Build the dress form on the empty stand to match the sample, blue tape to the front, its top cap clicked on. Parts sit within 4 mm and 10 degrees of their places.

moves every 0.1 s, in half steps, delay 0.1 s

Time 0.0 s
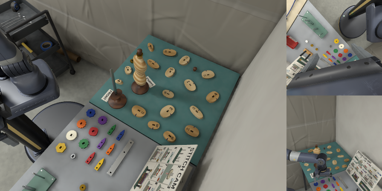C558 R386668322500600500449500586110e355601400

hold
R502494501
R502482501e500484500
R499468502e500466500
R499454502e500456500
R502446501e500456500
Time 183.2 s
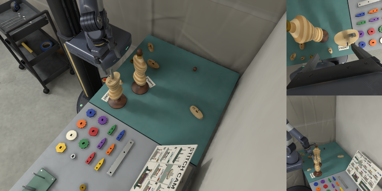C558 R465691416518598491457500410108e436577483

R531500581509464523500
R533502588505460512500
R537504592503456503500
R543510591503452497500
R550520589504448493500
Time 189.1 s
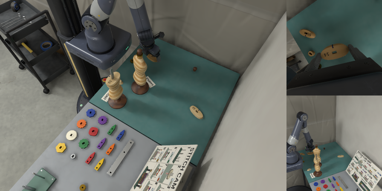C558 R515729463521595523572500431090e486590455

hold
hold
hold
R498486499500498497500
R497466497503496497500
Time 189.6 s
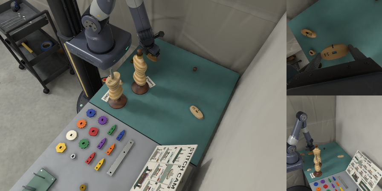C558 R515728463522595523572500431090e485589455

R488434492504488495500
R479408488504480495500
R464396480504474498500
R455392473503470500500
R447392463500464500500
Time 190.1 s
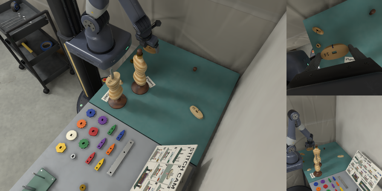C558 R508704459520593530584499446090e455578462

R444396458499460502500
R440402457497458503500
R435408456495454503500
R432414450495448503500
R433420443495442503500
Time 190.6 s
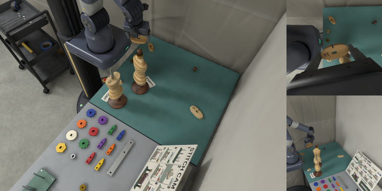C558 R491678447506595531599499484090e434577475

R436436433496438502500
R443456428496436502500
R452476417496434502500
R461490412496436499500
R464500407498436499500
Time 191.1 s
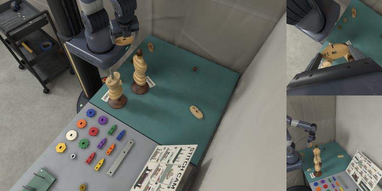C558 R477667426489596525591500541090e437577474

R462504405498436499500
R459510403498438499500
R458516410497444500500
R464524431497458500500
R475528452498472499500
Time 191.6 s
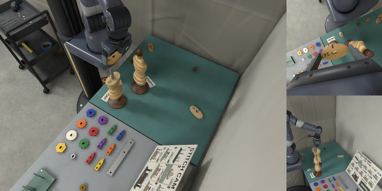C558 R466670403479596516559500581090e444577462

R485524474498484499500
R495518488500492500500
R498512496
R498510499
hold
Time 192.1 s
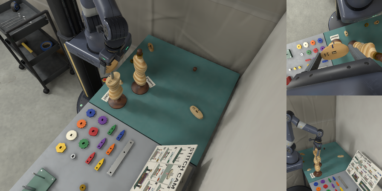C558 R464675399478597514553500585090e446577458

hold
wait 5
R503504497
R504510493
R501516493
R498522496
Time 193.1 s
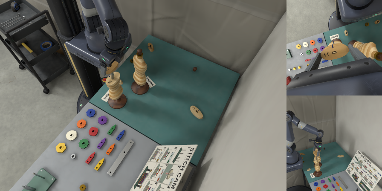C558 R464676398478597514553500585090e447578456

R498536499
R498550499
R498558499
R500558500
R500544500
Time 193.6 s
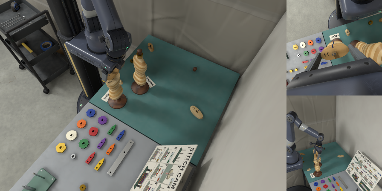C558 R464690398478596514553500585090e450579449

R498526499
R498514499498500499500
R498510499500500500514
hold
hold
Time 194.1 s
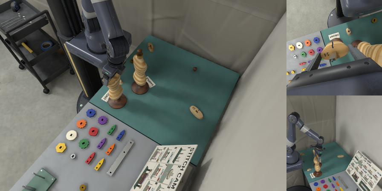C558 R464695398478596514553500585098e451580446

hold
hold
hold
R514484496498500499500
R534470487498502499500
R569476477498504496500
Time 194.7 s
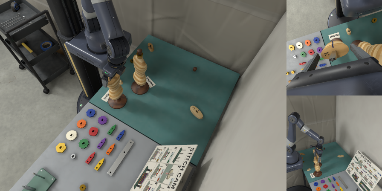C558 R467691397478597513553500585104e452580447

R598494471498508496460
R615514472497510495460
R621530474495512493460
R620538476495512493465
R617542476495512493500
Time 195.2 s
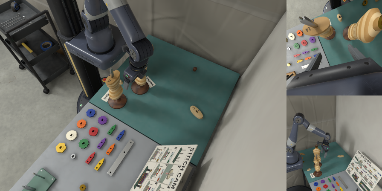C558 R494694390483598512560500580079e466587436

R619548477494512492500
R619552480494512492500
R619554483495514493500
R618554484495514493500
R614558486494512492500
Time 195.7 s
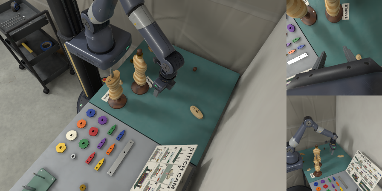C558 R527708385489599510569501572058e486601426

R614564489492512491500
R614568489492512491500
R615570488492512491500
R607568488491514492500
R596566489492512494500
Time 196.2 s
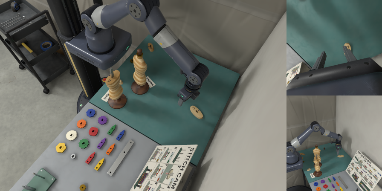C558 R558725381496600504577500564058e505624422

R573558491494508495500
R546548495497506495500
R524534499
R510522498
R504512498498500499500
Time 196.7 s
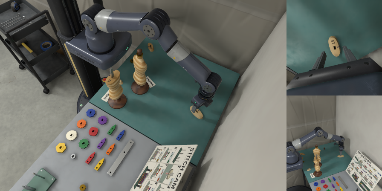C558 R573739380499600501581500559058e512638421

R500506500
R497502500
hold
hold
hold
hold
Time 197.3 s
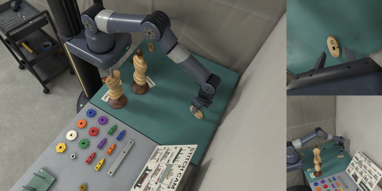C558 R573740380500600500581500559058e512639421

hold
R497498500
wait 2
R496518499500502500500
R496536499500504500500
R496536499
R497524500
R497516500
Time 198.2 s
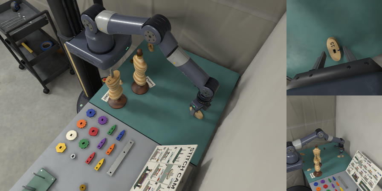C558 R572748380500600501582500558058e513644420

R498508499
hold
hold
R497498500500500500480
hold
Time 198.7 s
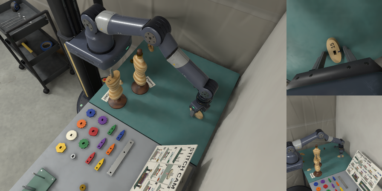C558 R573748379500600500582500558054e513644420

hold
hold
R500496500
R497480500
R494460500498498499496
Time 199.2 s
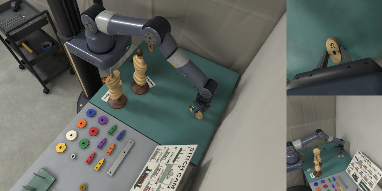C558 R572746379500600500582500558041e513643420

R486434501498492499500
R477422502500486500500
R476432501502486501500
R479452500502488501500
R486476501500492500500
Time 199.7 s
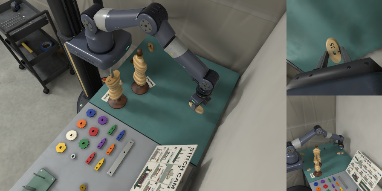C558 R568731379500600500575500566041e508629422

hold
R499498502
hold
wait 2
R490480502500494500500
R479458503500486500500
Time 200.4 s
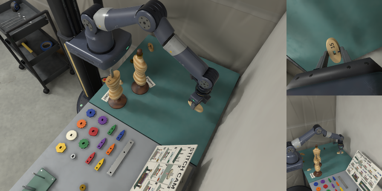C558 R567730380500600500574500567041e507627422

R458434506500474500500
R438422508500462500500
R421416509500452500500
R412414512502446501500
R409414512502444501500
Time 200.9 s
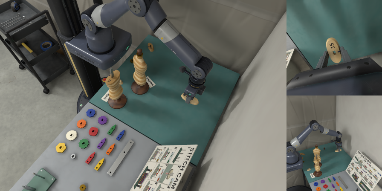C558 R552711382501600500548500588041e493606427

R407418513502446501500
R403424512500446500500
R400430513499444502500
R395436513500444503500
R391440515502446501500
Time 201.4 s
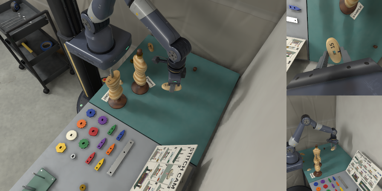C558 R527690385501600500498500600041e472588438

R391446515500448500500
R388450515499448502500
R386456517500448503500
R387462519502448501500
R385468521502450501500
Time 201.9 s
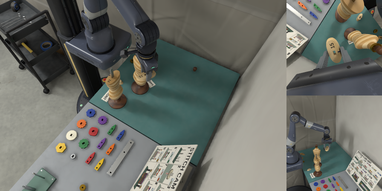C558 R497677389501600500451500587041e452579452

R383472521499450502500
R387478522499452502500
R400488523500458503500
R423500516500468503500
R450510510500480503500
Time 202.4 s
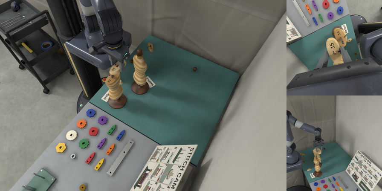C558 R467672396501600500418500557041e441576467

R471514504502488501500
R485516503500494500500
R494512500
R498508499
hold
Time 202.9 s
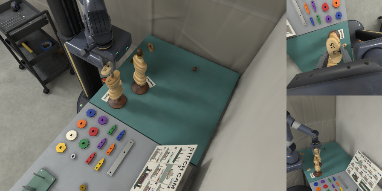C558 R463675396500600500415500552041e441576467

hold
hold
hold
R500500500
R502500501
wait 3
R506502502
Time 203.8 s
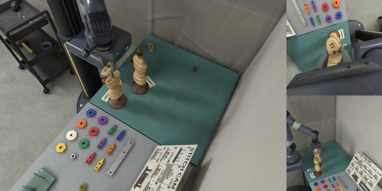C558 R463675396500600500415500552041e441576467

R509504505
R508506506
R503510505
R502516501
R500522500
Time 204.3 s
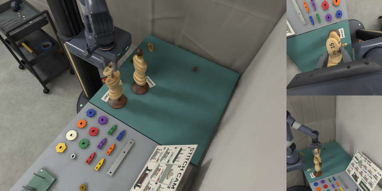C558 R465678398500600500415500552041e442576466

R498532499
R498542499
R500548500
R501544498
R500534497
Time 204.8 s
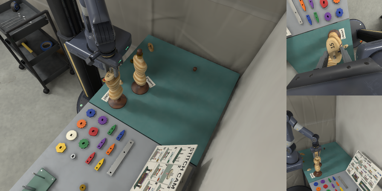C558 R465689397500600500415500552041e444577459

R501522498
R501514498
R501508498500500500514
R500504500
R500502500
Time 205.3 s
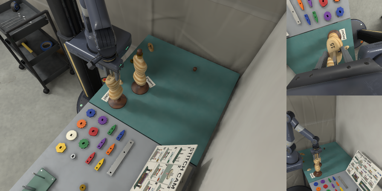C558 R465693397500600500415500552055e445577457

hold
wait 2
R502482510500502500500
R505462525499508502500
R512454557497518500500
R519458586497528500496
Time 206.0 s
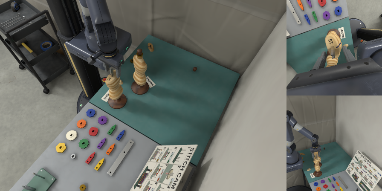C558 R466686403500600499418500558055e442576466

R527468607499536502500
R533482609500542503500
R539492606500546503500
R544500597500546500500
R549508588501546498500
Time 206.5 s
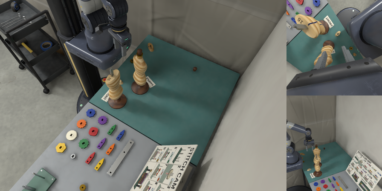C558 R477682434497600497450501587051e427579483

R553516579503548497500
R560526569503552497500
R563534561503554497500
R570544557503558497500
R573552554503560497500
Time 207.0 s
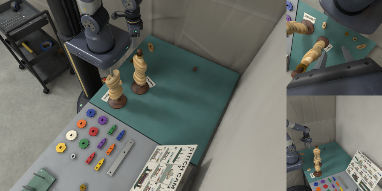C558 R492689450498600499493501600051e432577473

R571558547504562498500
R570560541501564498500
R570562538501566498500
R567562538501564498500
R566566537501564498500
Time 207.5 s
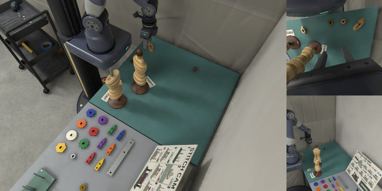C558 R510705462498600500550501587051e461579467

R566572537501564498500
R564576536501564498500
R560576535500564497500
R555576534500562497500
R551572530500556497500
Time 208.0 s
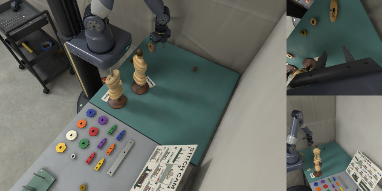C558 R527725472499600501590501544051e490591470

R536562520498542499500
R521550512498528499500
R510532506500514497500
R503522503501506498500
R500512500
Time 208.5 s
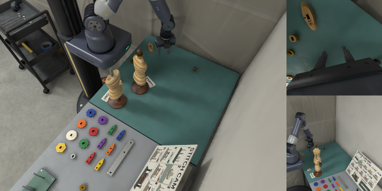C558 R533737475500600500598500522051e502600473

R500506497
hold
hold
R497500500
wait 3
R497498497
hold
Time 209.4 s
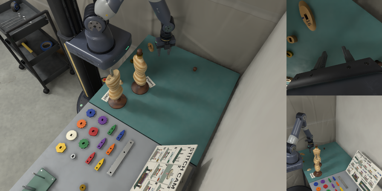C558 R533738475500600501598500522051e503601473

hold
hold
B496502500
B485506501
R496498502498502499500 B471511502
B459516503
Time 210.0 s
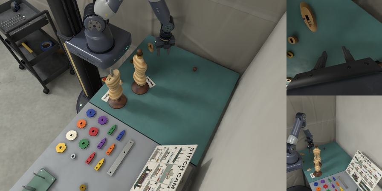C558 R530739479500600501598500522051e498600479

B452519504
R500500500 B451519504
B458516503
B469512503
B484506502
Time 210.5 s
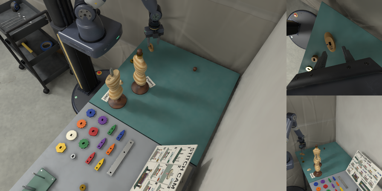C558 R514738503500600500597500522051e484601500

hold
hold
hold
hold
hold
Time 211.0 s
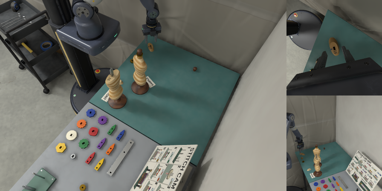C558 R514738503500600500597500523051e484601501

hold
R500516494
R499534492500502500500
R498538490
R498530493
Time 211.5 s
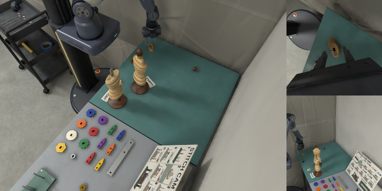C558 R514744502500600500598500522051e488605500

R498520499
R500514500
R498508499
R498504499
R498502499
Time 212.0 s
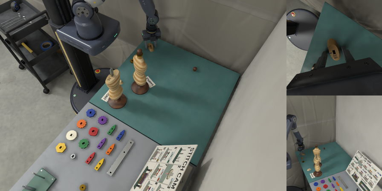C558 R514748502500600500598500522051e491608500

hold
hold
R497498500500500500480
hold
hold
